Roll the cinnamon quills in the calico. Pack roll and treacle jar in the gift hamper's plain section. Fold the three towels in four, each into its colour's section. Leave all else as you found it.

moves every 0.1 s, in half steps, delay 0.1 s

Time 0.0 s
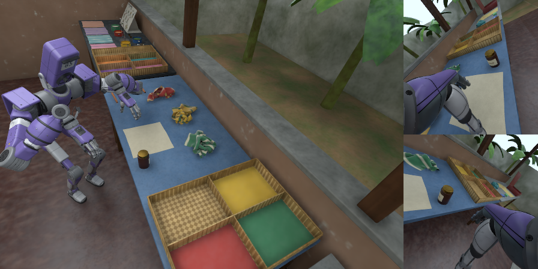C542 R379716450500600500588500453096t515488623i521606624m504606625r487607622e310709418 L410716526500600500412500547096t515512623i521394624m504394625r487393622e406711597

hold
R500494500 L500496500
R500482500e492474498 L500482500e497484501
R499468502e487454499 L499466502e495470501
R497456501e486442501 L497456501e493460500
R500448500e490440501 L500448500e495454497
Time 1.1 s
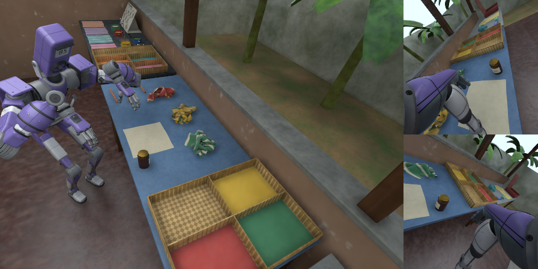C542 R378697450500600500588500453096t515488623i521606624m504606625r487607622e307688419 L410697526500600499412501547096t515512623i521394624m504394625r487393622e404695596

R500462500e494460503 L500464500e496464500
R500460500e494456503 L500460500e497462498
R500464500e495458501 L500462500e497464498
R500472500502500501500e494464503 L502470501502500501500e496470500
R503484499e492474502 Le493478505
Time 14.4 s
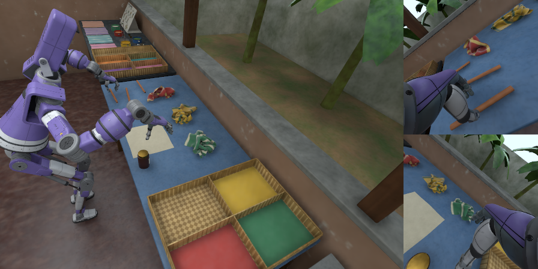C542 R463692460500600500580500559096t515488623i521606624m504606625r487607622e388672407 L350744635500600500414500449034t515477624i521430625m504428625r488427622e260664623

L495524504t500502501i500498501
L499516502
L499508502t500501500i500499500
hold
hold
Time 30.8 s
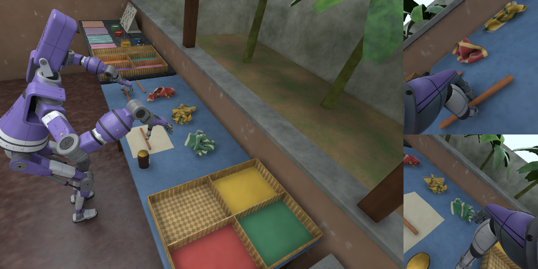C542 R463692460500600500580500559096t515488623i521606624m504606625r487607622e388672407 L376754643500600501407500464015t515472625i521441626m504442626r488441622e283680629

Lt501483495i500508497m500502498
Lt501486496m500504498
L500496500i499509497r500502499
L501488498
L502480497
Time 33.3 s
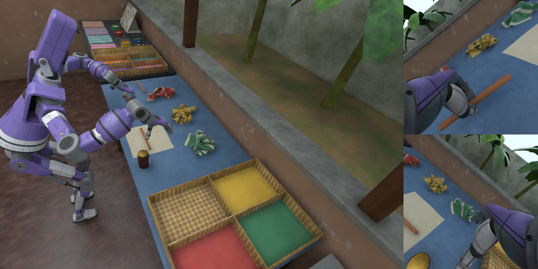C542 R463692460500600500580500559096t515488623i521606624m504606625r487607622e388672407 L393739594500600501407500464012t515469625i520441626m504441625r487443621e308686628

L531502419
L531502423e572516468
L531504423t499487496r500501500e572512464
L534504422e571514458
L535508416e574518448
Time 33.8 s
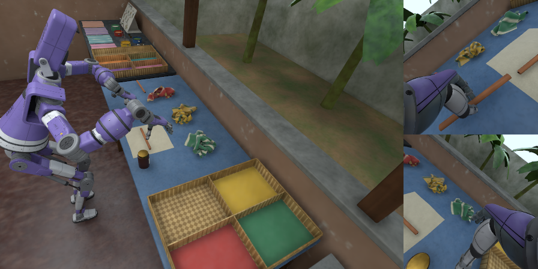C542 R463692460500600500580500559096t515488623i521606624m504606625r487607622e388672407 L402739570500600501407500464012t515469625i520441626m504441625r487442621e331692617

L535508412e573518443
L535510412e570518436
L538510411e565516432
L537512413e560514429
L537512413e554512427
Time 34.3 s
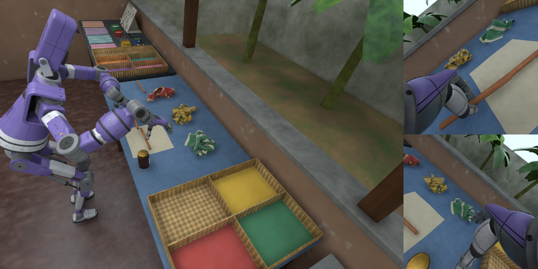C542 R463692460500600500580500559096t515488623i521606624m504606625r487607622e388672407 L411742549500600501407500464012t515469625i520441626m504441625r487442622e346696604

L535512416e550510427
L534512422e541508429
L534512427e536506431
L529510434
L525510441
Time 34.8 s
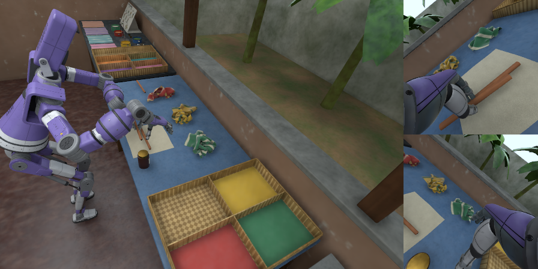C542 R463692460500600500580500559096t515488623i521606624m504606625r487607622e388672407 L421745526499600501407500464012t515469625i520441626m504441625r487442622e361698581

L521510448
L517508459
L512506472
L507502483
hold
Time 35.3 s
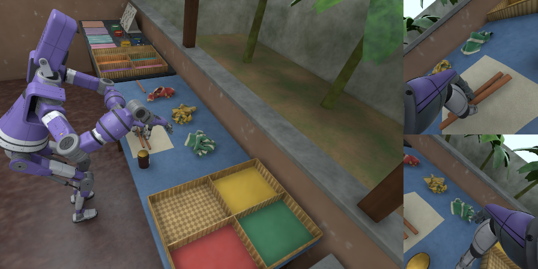C542 R463692460500600500580500559096t515488623i521606624m504606625r487607622e388672407 L426747515500600501407500464012t515469625i520441626m504441625r487442622e364699570

L501500498
hold
hold
L500504500
L498508499
L498514499500498500500
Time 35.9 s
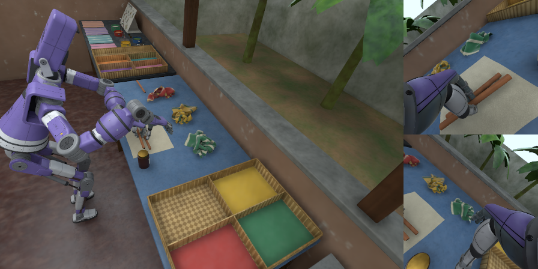C542 R463692460500600500580500559096t515488623i521606624m504606625r487607622e388672407 L426748514500600501407500464012t515469625i520441626m504441625r487442622e363700570

L497516501500496500500
L497520501500496500500
L496520500500496500500e499504497
L497516501
L500508500
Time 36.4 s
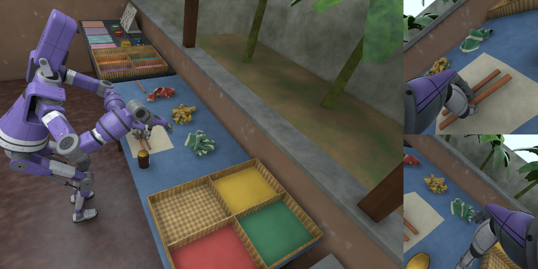C542 R463692460500600500580500559096t515488623i521606624m504606625r487607622e388672407 L426752514500600501408500462012t515469625i520441626m504441625r487442622e363701569

hold
L500502500
hold
hold
L498500499t500490497i500507498m500502499
L497500498t500497499i500502499m500501500r500501500
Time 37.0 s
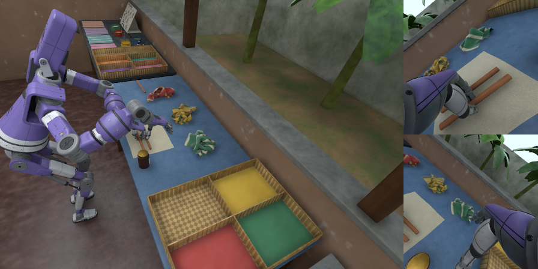C542 R463692460500600500580500559096t515488623i521606624m504606625r487607622e388672407 L426753514500600501408500461012t515469625i520441626m504441625r487442622e363702569

Lt500501500i500499500m500499500r500499500
Lt500501500m500499500r500498500
Lt500501500i500498500m500498500r500497500
Lt500502500i500497500m500497500r500497500
Lt500504500i500496500m500496500r500496500
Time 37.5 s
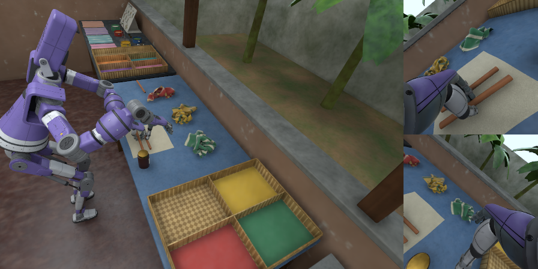C542 R463692460500600500580500560096t515488623i521606624m504606625r487607622e388672407 L425753514500600501408500461017t515471625i521439626m504439625r487440622e363702569

Lt500502500
hold
L500498500
L499490502
L499482502i500499500m500499500r500499500
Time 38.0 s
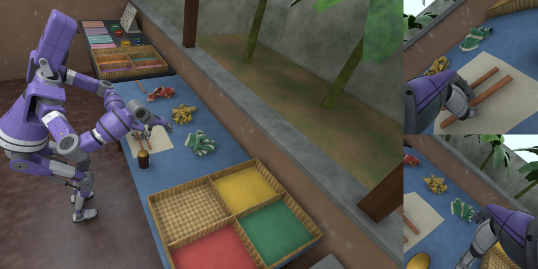C542 R463692460500600500580500559096t515488623i521606624m504606625r487607622e388672407 L425753514500600501408500461022t515473625i521435626m504436625r487437622e363702569

L497472501t500499500r500498500
L497466501
L498466503t500498500
L497472505t500499500
L496476511
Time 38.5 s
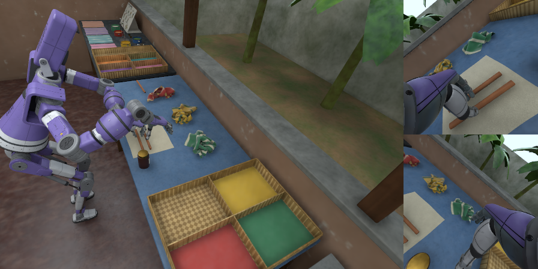C542 R463692460500600500580500559096t515488623i521606624m504606625r487607622e388672407 L424745515500600501408500461022t515472625i521435626m504435625r487435622e364699571

L493480519t500501500m500499500r501499500
L492484533e495486532
L490484545i500499500m500498500r500498500
L486482559m500499500r500499500
L482482571t500501500i500498500m500499500r500499500
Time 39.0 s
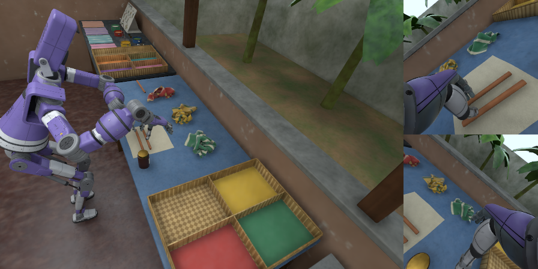C542 R464692460500600500580500560096t515488623i521606624m504606625r487607622e388672407 L422740523500600501408500462024t515473625i521434626m504434625r488433622e363696578

L481482579
L479484587t500502500m500499500r500499500e464488574
L476486593r500499500e455486578
L476488597i500499500m500499500r500498500e447486578
L476488600m500499500r500499500e440486574
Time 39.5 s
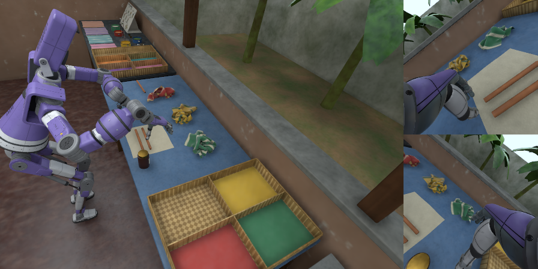C542 R464692460500600500580500560096t515488623i521606624m504606625r487607622e388672407 L417736545500600500408500461027t514474625i521432626m504432626r488432622e353694597

L476488604t501501500i500499500m500498500r500499500e434486573
L477488602m500499500e432484565
L477492602t500501500i500499500m500499500r500499500e431484559
L479492603e429482554
L479496599t500501500i500498500m500499500r500498500e433484544
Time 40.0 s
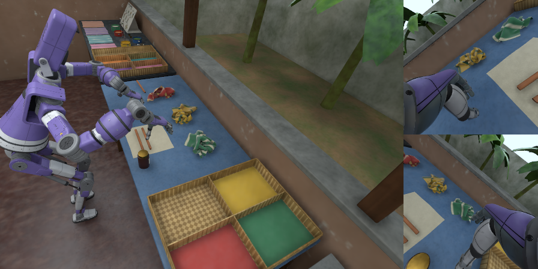C542 R463692460500600500580500560096t515488623i521606624m504606625r487607622e388672407 L410733572500600501408500462029t515475625i521431626m504431626r488430622e336690615

L479496595r500499500e434484538
L480498590500498500500e438486531
L483498588e444486525
L485500584e448486521
L486502591500498500500
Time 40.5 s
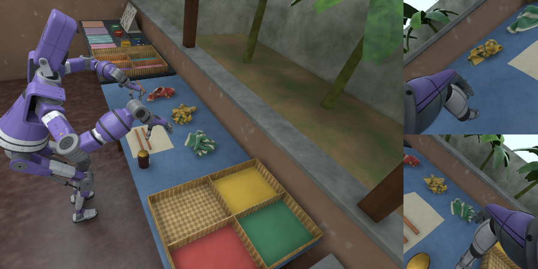C542 R463692460500600500580500560096t515488623i521606624m504606625r487607622e388672407 L405732597500600501408500461031t515476625i521429626m504430626r488429622e318686625

L486502596
L486504599500496500500
L486504603
L486506603500496500500
L484508602500494500500e474488505
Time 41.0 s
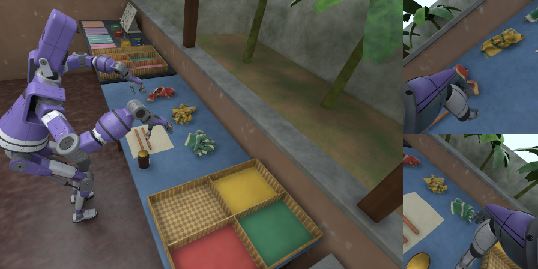C542 R463692460500600500580500560096t515488623i521606624m504606625r487607622e388672407 L402733623500600500409500459031t515476625i521429626m504430626r488429622e306684628

L485508605e479490504
L487506601501496498500e489492503
L487508601501494498500
L488508595503494499500
L489510591502494501500
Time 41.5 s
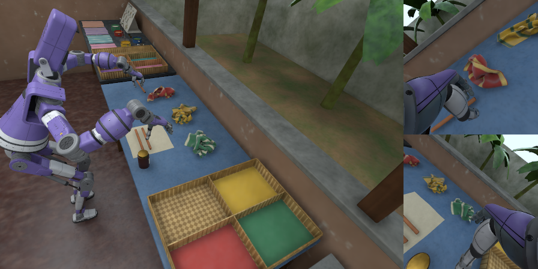C542 R463692460500600500580500559096t515488623i521606624m504606625r487607622e388672407 L398735650500600500411500454031t515476625i521429626m504430626r488429622e302682629

L491512583500496500500
L492512577501496498500
L492512569
L493512559502496501500
L495512548
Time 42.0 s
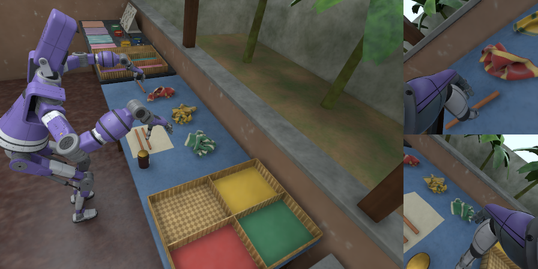C542 R463692460500600500580500559096t515488623i521606624m504606625r487607622e388672407 L396738671500600500413500452031t515476625i521429626m504430626r488429622e306683629

L497512537500496500500
L498514527
L499518518
L499524513
L498532511
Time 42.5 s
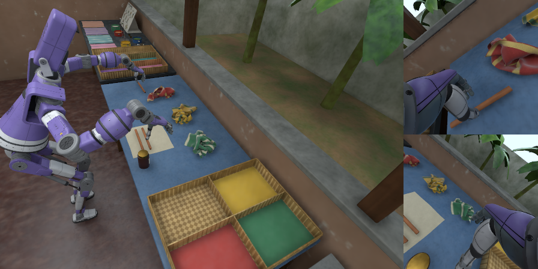C542 R463692460500600500580500559096t515488623i521606624m504606625r487607622e388672407 L395742679500600500414500450031t515476625i521429626m504430626r488429622e312685627

L499538509
L500538507
L500534507
L500526504
L498518503
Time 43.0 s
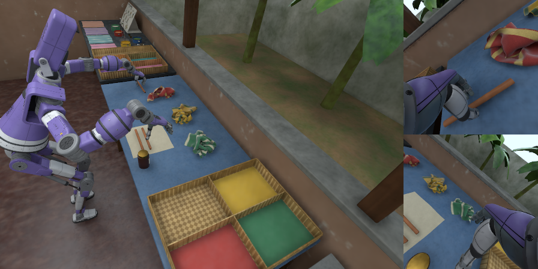C542 R464692460500600500580500559096t515488623i521606624m504606625r487607622e388672407 L395752681500600500414500450031t515476625i521429626m504430626r488429622e317690624

hold
hold
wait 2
L501502498t500497500i500502500m500502500r500502500
L500506496t500493500i500506500m500506500r500505500
Li500506500r500505500
